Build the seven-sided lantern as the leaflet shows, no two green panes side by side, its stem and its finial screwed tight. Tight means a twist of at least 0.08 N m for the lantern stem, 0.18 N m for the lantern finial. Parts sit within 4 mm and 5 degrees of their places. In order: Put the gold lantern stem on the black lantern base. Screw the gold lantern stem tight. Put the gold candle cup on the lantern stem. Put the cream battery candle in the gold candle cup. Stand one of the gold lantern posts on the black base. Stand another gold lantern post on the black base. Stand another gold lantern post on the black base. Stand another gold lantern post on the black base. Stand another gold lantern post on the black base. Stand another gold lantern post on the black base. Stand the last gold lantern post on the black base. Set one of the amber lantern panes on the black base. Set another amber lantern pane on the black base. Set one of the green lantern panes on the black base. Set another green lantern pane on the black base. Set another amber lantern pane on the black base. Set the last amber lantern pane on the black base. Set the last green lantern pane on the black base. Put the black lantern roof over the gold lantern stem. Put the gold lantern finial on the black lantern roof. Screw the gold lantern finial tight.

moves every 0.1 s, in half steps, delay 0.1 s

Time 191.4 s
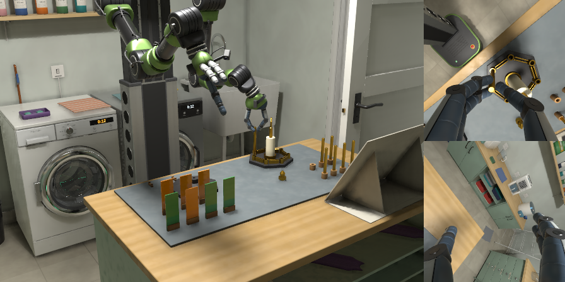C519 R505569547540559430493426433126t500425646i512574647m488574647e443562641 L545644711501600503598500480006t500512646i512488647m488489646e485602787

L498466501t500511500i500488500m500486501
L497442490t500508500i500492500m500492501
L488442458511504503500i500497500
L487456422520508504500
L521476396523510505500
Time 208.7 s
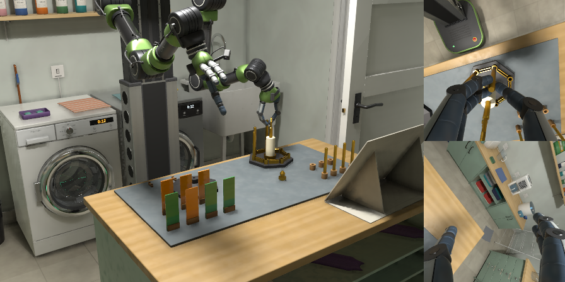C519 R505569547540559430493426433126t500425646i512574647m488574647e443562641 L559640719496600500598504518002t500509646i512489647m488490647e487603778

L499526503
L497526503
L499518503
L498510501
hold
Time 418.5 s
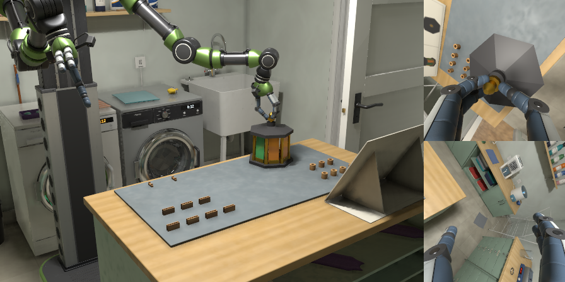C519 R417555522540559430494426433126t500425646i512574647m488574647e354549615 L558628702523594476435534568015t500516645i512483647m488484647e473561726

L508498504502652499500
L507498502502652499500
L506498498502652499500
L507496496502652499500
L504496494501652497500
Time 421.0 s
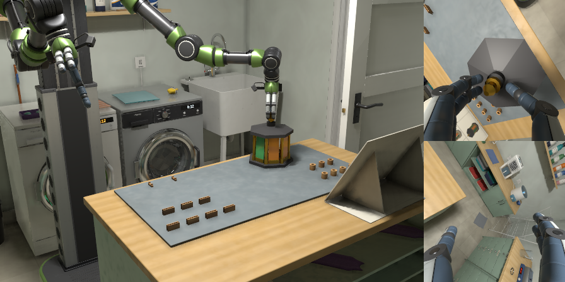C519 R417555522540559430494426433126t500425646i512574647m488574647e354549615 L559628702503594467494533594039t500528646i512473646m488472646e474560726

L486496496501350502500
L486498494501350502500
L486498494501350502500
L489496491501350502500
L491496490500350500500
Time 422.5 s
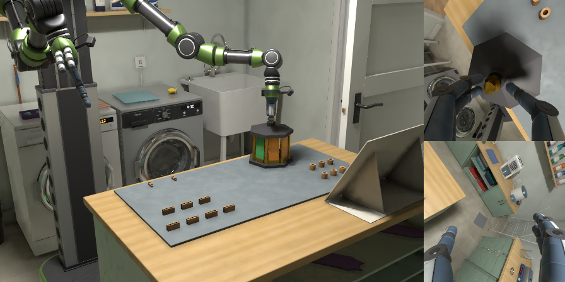C519 R417555521540559430494426433126t500425646i512574647m488574647e354549615 L559628699496594533510533406039t500528646i512473646m488472646e477556722

L508496506499350498500
L508496506499358498500
L504498505497398499500
L501498502497444499500
L498496501499478498500
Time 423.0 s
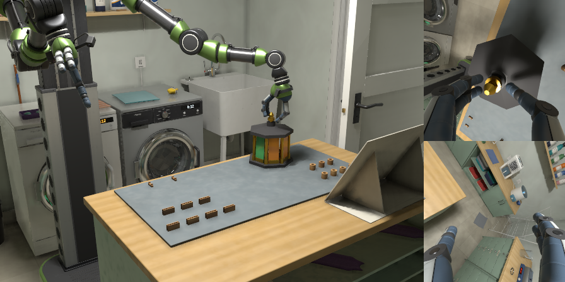C519 R417555522540559430494426433126t500425646i512574647m488574647e353549615 L561628700473595518578533447039t500528646i512473646m488472646e480552722

L496496499
hold
hold
hold
Lt500495500i500505500m500505500
hold
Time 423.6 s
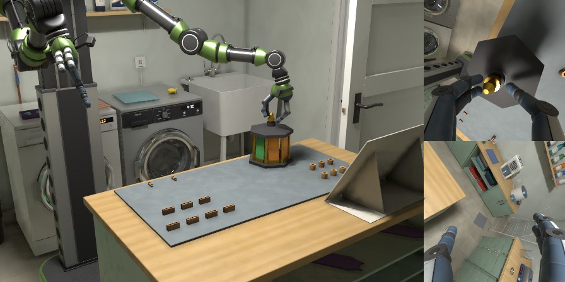C519 R417555521540559430494426433126t500425646i512574647m488574647e354549615 L561628699473595518579533448038t500528646i512473646m488473646e480552722

Lt500495500i500505500
Lt500495500i500505500m500505500
Lt500495500i500505500
Lt500495500i500505500m500504500
Lt500495500i500505500m500505500
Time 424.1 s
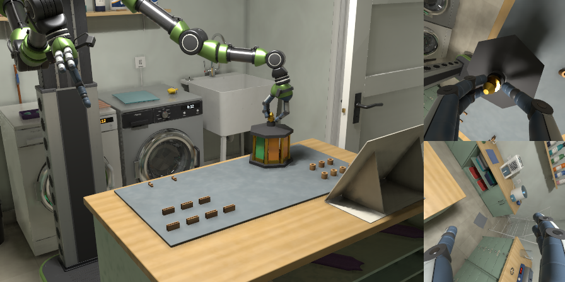C519 R417555521540559430494426433126t500425646i512574647m488574647e354549615 L561628699473595518579533448022t500520646i512481647m488480646e480553722

Lt500495500i500505500
Lt500499500i500499500m500505500
Lt500499499i500501499m500501500
Lt500494498i500506498m500503499
Lt500489496i500509497m500506497
hold
Li500509497m500507497
L494496500500512500500
L493496498500534500500t500491497
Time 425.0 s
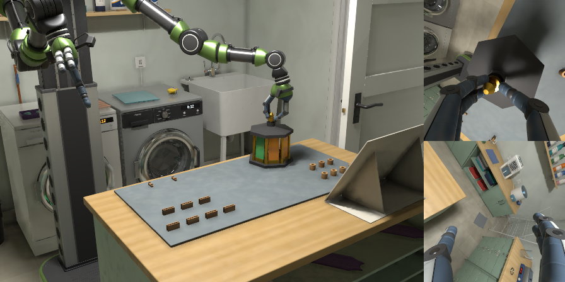C519 R417555521540559430494426433126t500425646i512574647m488574647e354549615 L561628699473594518578533447016t500516645i512482647m488483646e480553722

L489496497500568500500
L486496496500604500500
L484496497500632500500
L482496497500646500500
L481496500498650501500t500489496i500510497m500508498
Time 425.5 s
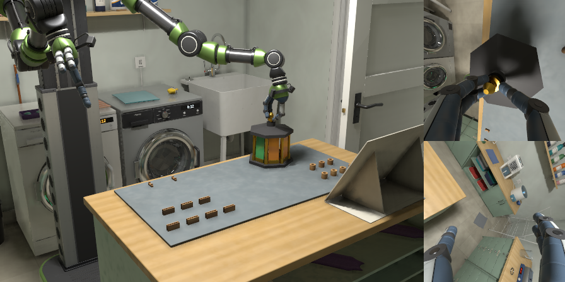C519 R417556521540559430494426433126t500425646i512574647m488574647e353549615 L560628699488594531535533413016t500516645i512483647m488484646e477556722

L482496502498652501500t500488495i500511496m500509497
L483496506498652501500i500512496
L483496507498652501500
L484496509501650502500
L487496511501650502500
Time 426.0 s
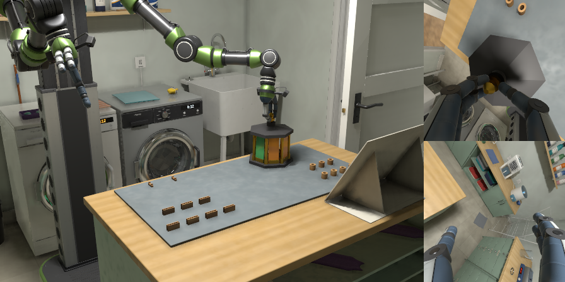C519 R417555521540559430494426433126t500425646i512574647m488574647e353549615 L558628699522594525440533427015t500515645i512483647m488484646e473561723

L489496512501650502500
L492496513501652502500
L494496514501652502500
L498496513501652502500
L500496513503652501500
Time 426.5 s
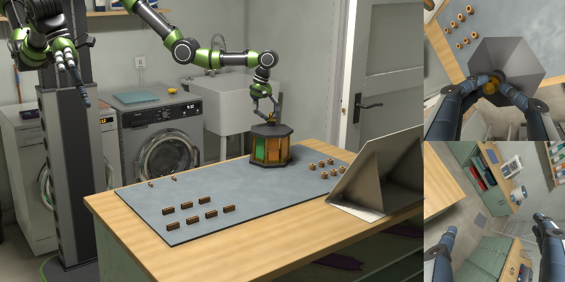C519 R417555522540559430494426433126t500425646i512574647m488574647e353549615 L557628701532594490410533527015t500515645i512483647m488484647e472562725

L501496510502652499500
L503496510502652499500
L506498506502652499500
L508498504502652499500
L507496502502652499500
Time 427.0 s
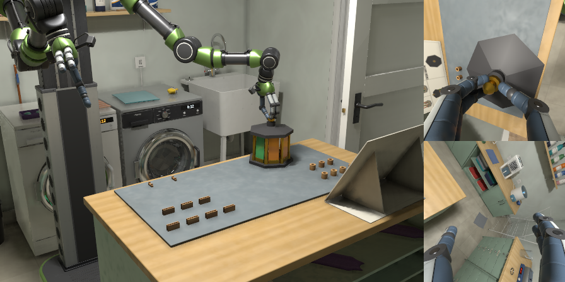C519 R417555522540559430494426433126t500425646i512574647m488574647e354549615 L559628702507594467480534592015t500515645i512483647m488484647e474560726

L508496499502652499500
L507496496502652499500
L504496492501652497500
L503496491499652498500
L501496491499628498500
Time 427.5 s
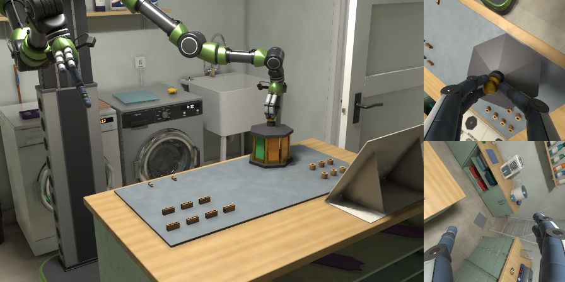C519 R417556521540559430494426433126t500425646i512574647m488574647e353549615 L561628702475594479571533562015t500515645i512483647m488484647e479554724

L498496494499582498500
hold
hold
hold
hold
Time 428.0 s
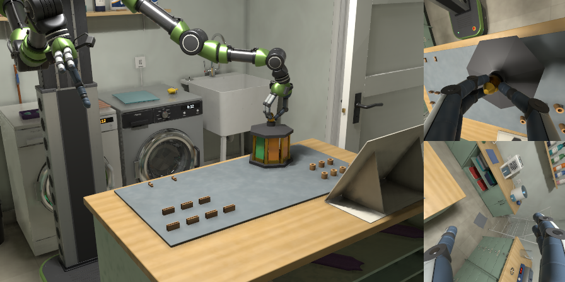C519 R417556521540559430494426433126t500425646i512574647m488574647e353549615 L561628701469594489589533533015t500515645i512483647m488484647e480553724

L494496502499496498500t500488495i500511496
L494496502499494498500t500494497i500506497m500504498
L492496502499492498500t500504500i500497499m500496500
L493496504498488501500t500512501i500491500m500490500
L493496504498472501500t500513501i500490500m500490500
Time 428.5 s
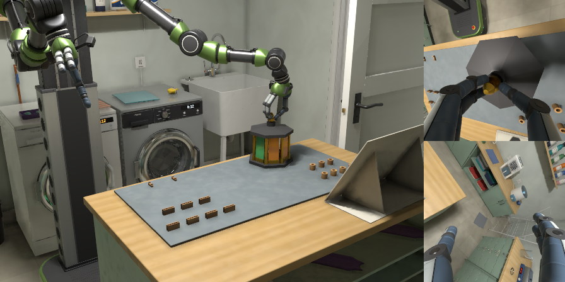C519 R417555521540559430494426433126t500425646i512574647m488574647e353549615 L561628702470595488588532536023t500520645i512480646m488480647e479554724

L493496504498452501500m500492500
L491498505500418500500t500504500i500497500m500497500
L487498506500386500500
L485498507500362500500
L485498507500352500500
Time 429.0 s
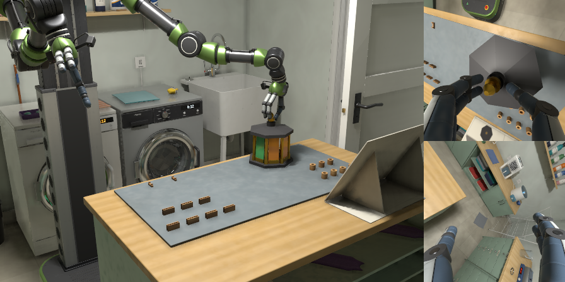C519 R417556521540559430494426433126t500425646i512574647m488574647e354549615 L560628702485594471544533583039t500529646i512473647m488473647e477557725

L483498506500350500500
L484496503500350500500t500499500
L483498499500350500500
L486496494501350502500
L486498494501348502500
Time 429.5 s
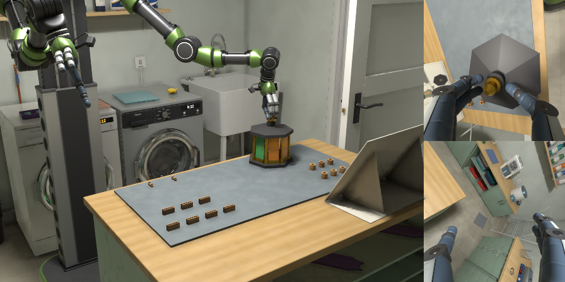C519 R417555522540559430494426433126t500425646i512574647m488574647e354549615 L558628702516594470457534584038t500528646i512473647m488473647e473561726

L487496492501348502500
L489498493501350502500
R496498501 L491498490499350503500
L492498490499350503500
L494496489498348501500
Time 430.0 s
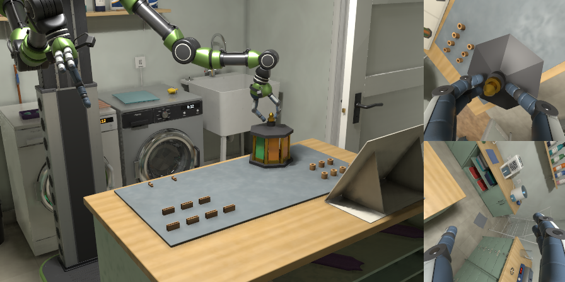C519 R417555521540559430494426433126t500425646i512574647m488574647e354549615 L557628700533594502406533493038t500528646i512473647m488473647e472562724

L499496490500348500500
L501496491498348501500
L504498492498348501500
L504498494498348501500
L507498496498348501500
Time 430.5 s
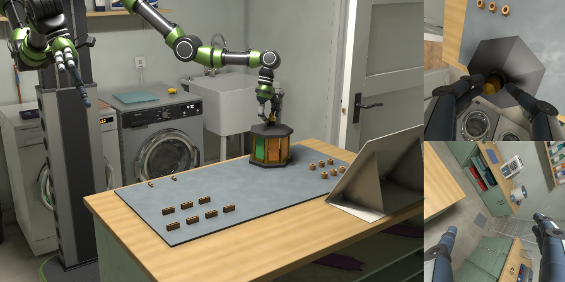C519 R417555521540559430494426433126t500425646i512574647m488574647e354549615 L559628699514594530461533414038t500528646i512473647m488473647e475558722

L508496498497350499500
L508496499497350499500
L508496504499350498500
L506496506499348498500
L506496506499356498500
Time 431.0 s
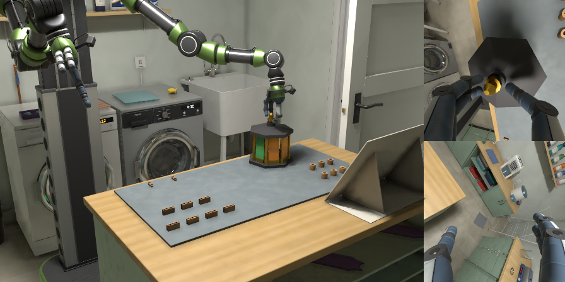C519 R417555521540559430494426433126t500425646i512574647m488574647e354549615 L560628699480594527556534424038t500528646i512473647m488473647e479553722

L504498505497396499500
hold
hold
L496496499
hold
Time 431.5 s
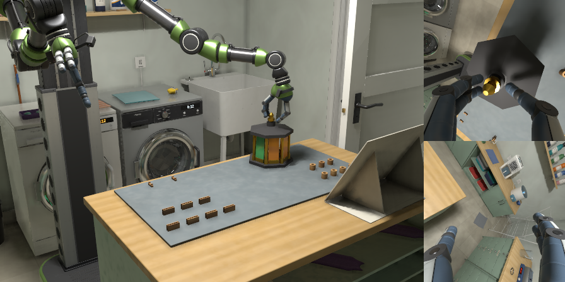C519 R417555521540559430494426433126t500425646i512574647m488574647e353549615 L561628700472595518579533448038t500528646i512473647m488473647e480552722

hold
Lt500495500i500505500m500505500
hold
Lt500495500i500505500m500505500
Lt500495500i500505500m500505500
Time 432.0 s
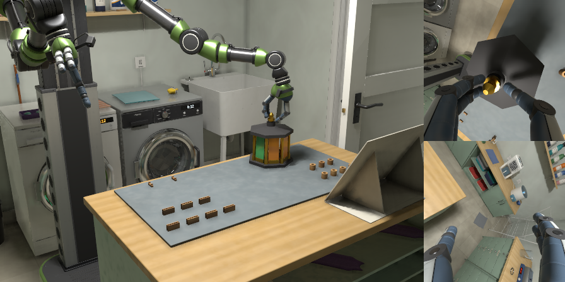C519 R417555521540559430494426433126t500425646i512574647m488574647e354549615 L561628699473595518579533448027t500522645i512478647m488478647e480552722

Lt500495500i500505500m500505500
Lt500495500i500505500m500505500
Lt500495500i500505500m500505500
Lt500495500i500501500m500505500
Lt500500499m500506500
Lt500497499i500503499m500503499
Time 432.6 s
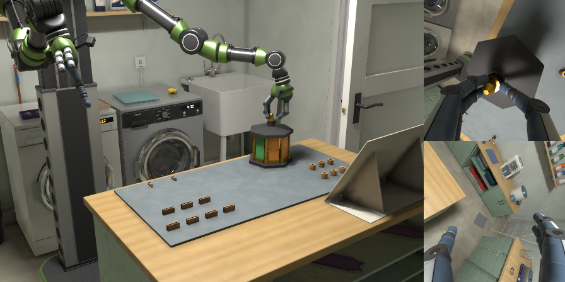C519 R417555521540559430494426433126t500425646i512574647m488574647e354549615 L561628699473595518579533448017t500517645i512483647m488483647e480552722

Lt500492497i500507497m500506497
Lt500487495i500510496m500509496
L494496500499512498500t500486495i500511497m500511496
L493496498499534498500t500487495i500511497
L491496497502568499500t500492497i500508498m500509497
L488496495502602499500
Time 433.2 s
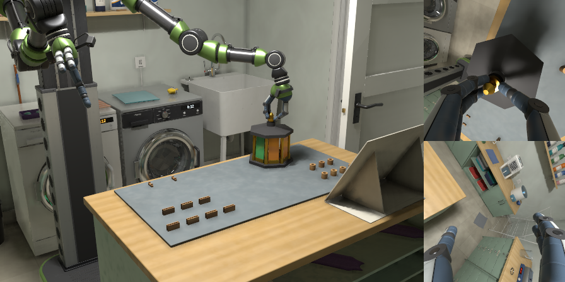C519 R417555521540559430494426433126t500425646i512574647m488574647e354549615 L561628699478594524565533432015t500516645i512483647m488483647e479553722

L486496496500628500500
L482496497498642501500
L481496500498646501500t500490496i500508497m500509496
L482496502498648501500t500488496i500509497m500510496
L483496506500648500500t500487495i500510496m500511495
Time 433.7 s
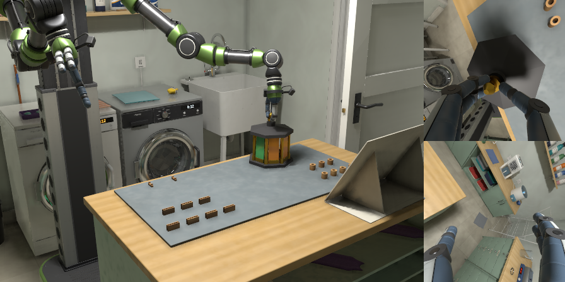C519 R417555521540559430494426433126t500425646i512574647m488574647e353549615 L559628699508594532478533408015t500516645i512484647m488483647e475558722

L483496507500648500500m500511496
L486496509501648502500
L487496511501648502500
L490496514501648502500
L492496513501648502500
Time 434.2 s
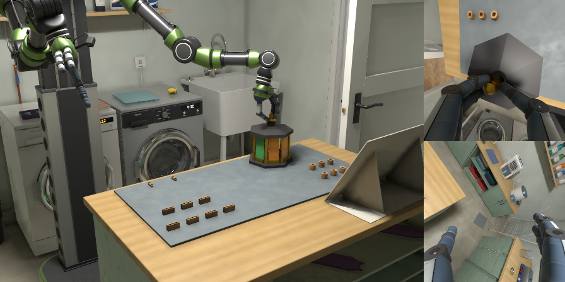C519 R417555521540559430494426433126t500425646i512574647m488574647e353549615 L558628700531594512413534464015t500516645i512484647m488483647e472562724

L494496514501648502500
L498496513503648501500
L500496513503648501500
L502496512502648499500
L506496511502650499500
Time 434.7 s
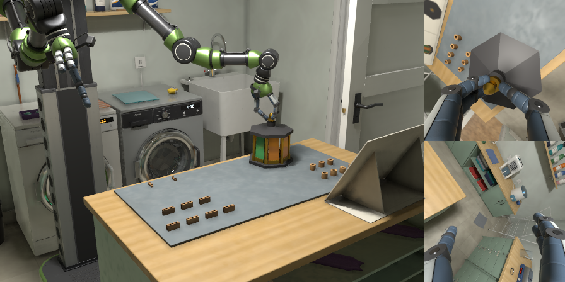C519 R417555521540559430494426433126t500425646i512574647m488574647e354549615 L558628702524594477431533565015t500516645i512484647m488483647e473562725

L507496508502650499500
L508496506502650499500
L509496503502648499500
L509496501502648499500
L508496498502648499500
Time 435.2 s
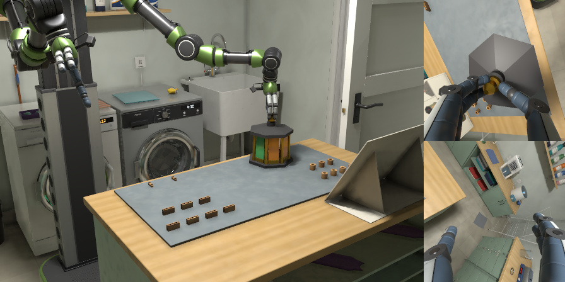C519 R417555522540559430494426433126t500425646i512574647m488574647e354549615 L560628702492594468522533592015t500516645i512484647m488483647e476558725

L507498496501648497500
L506496494501648497500
L504496494501624497500
L501496497501580497500
Lt500490497i500508497m500510496
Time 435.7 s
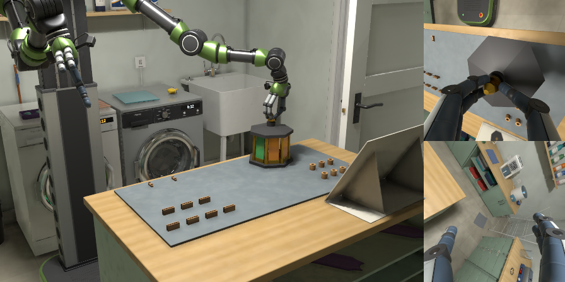C519 R417555521540559430494426433126t500425646i512574647m488574647e354549615 L561628701471594484582533546015t500516645i512484647m488483647e480553724

Lt500492498i500507498m500509497
Lm500509496
Lt500492497
Lt500494498i500506498m500507497
L494496502500496500500t500498499i500502499m500503499
L494496502500494500500t500501500i500499500m500499500
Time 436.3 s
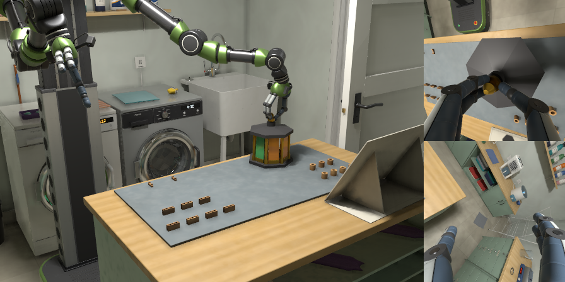C519 R417555521540559430494426433126t500425646i512574647m488574647e353549615 L561628701471595486585532542016t500516645i512483647m488483647e479554724

L494496502500492500500t500502500i500498500m500498500
L494496502500488500500t500503500i500496500m500496500
L493498504500474500500t500505500i500495500m500495500
L493498504500454500500t500510500i500490500m500491500
L490498508500420500500i500493500m500493500
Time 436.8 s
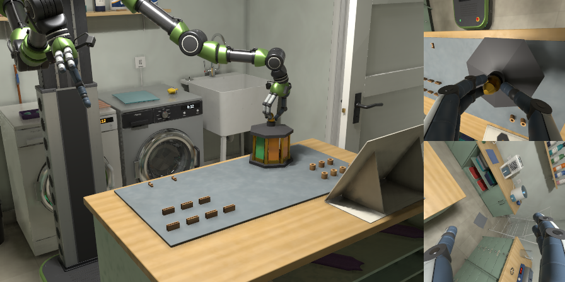C519 R417555521540559430494426433126t500425646i512574647m488574647e353549615 L561628702474595480575533557032t500525645i512475647m488475647e479554724

L488496508500388500500
L486494509500366500500m500499500
L485496507500356500500
L485496505500352500500m500500499
L484496501500352500500
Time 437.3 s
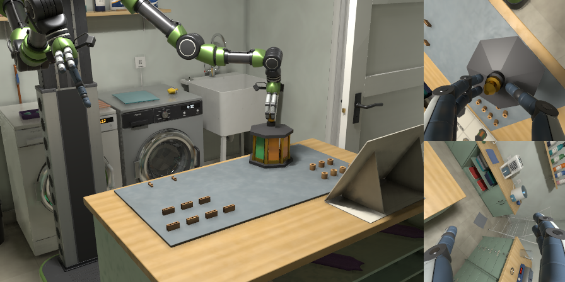C519 R417555521540559430494426433126t500425646i512574647m488574647e354549615 L559628702501594467497533594038t500528645i512473647m488473647e475559725

L483496499500352500500
L484496497501352502500
L486498496501352502500
L487498494501352502500
L489498493501354502500
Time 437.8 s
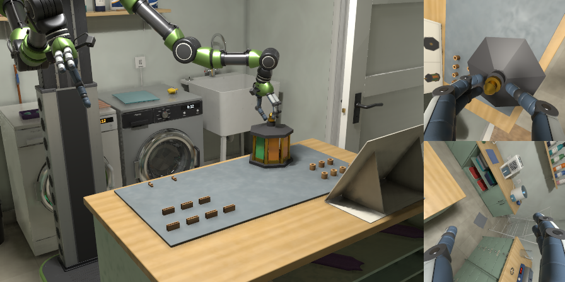C519 R417555521540559430494426433126t500425646i512574647m488574647e354549615 L558628701529594484417533545038t500528645i512473647m488473646e472562725

L491498492501354502500
L493498492498352501500
L497496490498352501500
L499496490498352501500
L501496489498352501500
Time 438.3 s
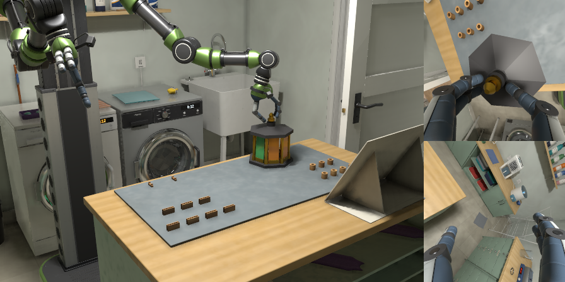C519 R417555521540559430494426433126t500425646i512574647m488574647e354549615 L558628700529594517419533452038t500528645i512473647m488473646e473561724

L501498491498352501500
L504498492498352501500
L505496496498352501500
L506496498497352499500
L506496500499352498500
